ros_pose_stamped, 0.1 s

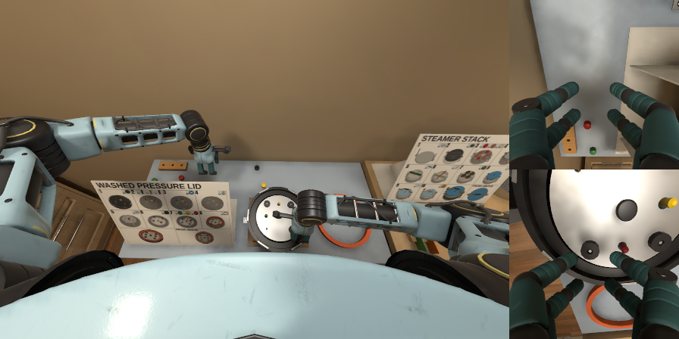R 238 -154 115, -1 -8 -100, 99 -17 0, 35, tips 18 -26 131, 19 25 131, -19 21 130, -19 -21 130. L 459 170 157, 0 0 -100, -100 3 0, 34, tips 18 25 131, 19 -25 131, -19 -25 131, -19 25 131. Base. Head 0 60. Camera 119 0 730, 49 0 -87, 0 -100 0
right_pose: {position: {x: 0.2382, y: -0.1538, z: 0.1146}, orientation: {x: 0.763, y: 0.645, z: -0.031, w: 0.028}}
right_gripper: {position: 0.0350}
right_thumb: {thumb_x: 0.0183, thumb_y: -0.0257, thumb_z: 0.1309}
right_index: {index_x: 0.0186, index_y: 0.0255, index_z: 0.1309}
right_middle: {middle_x: -0.0186, middle_y: 0.0206, middle_z: 0.1303}
right_ring: {ring_x: -0.0186, ring_y: -0.0209, ring_z: 0.1302}
left_pose: {position: {x: 0.4591, y: 0.1702, z: 0.1566}, orientation: {x: -0.697, y: 0.717, z: 0.001, w: 0.002}}
left_gripper: {position: 0.0341}
left_thumb: {thumb_x: 0.0183, thumb_y: 0.0253, thumb_z: 0.1309}
left_index: {index_x: 0.0186, index_y: -0.0250, index_z: 0.1312}
left_middle: {middle_x: -0.0186, middle_y: -0.0245, middle_z: 0.1308}
left_ring: {ring_x: -0.0186, ring_y: 0.0247, ring_z: 0.1309}
base: {forward: 0.0000, left: 0.0000, turn_left: 0.000}
head: {pan: -0.001, tilt: 1.052}

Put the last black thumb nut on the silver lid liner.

right_pose: {position: {x: 0.2851, y: -0.1346, z: 0.1287}, orientation: {x: 0.712, y: 0.700, z: -0.034, w: 0.036}}
right_gripper: {position: 0.0379}
right_thumb: {thumb_x: 0.0180, thumb_y: -0.0273, thumb_z: 0.1314}
right_index: {index_x: 0.0186, index_y: 0.0271, index_z: 0.1312}
right_middle: {middle_x: -0.0186, middle_y: 0.0260, middle_z: 0.1311}
right_ring: {ring_x: -0.0186, ring_y: -0.0261, ring_z: 0.1310}
left_pose: {position: {x: 0.4595, y: 0.1701, z: 0.1564}, orientation: {x: -0.697, y: 0.718, z: 0.001, w: 0.002}}
left_gripper: {position: 0.0339}
left_thumb: {thumb_x: 0.0183, thumb_y: 0.0260, thumb_z: 0.1310}
left_index: {index_x: 0.0186, index_y: -0.0249, index_z: 0.1313}
left_middle: {middle_x: -0.0186, middle_y: -0.0242, middle_z: 0.1312}
left_ring: {ring_x: -0.0186, ring_y: 0.0245, ring_z: 0.1310}
base: {forward: 0.0002, left: 0.0002, turn_left: 0.000}
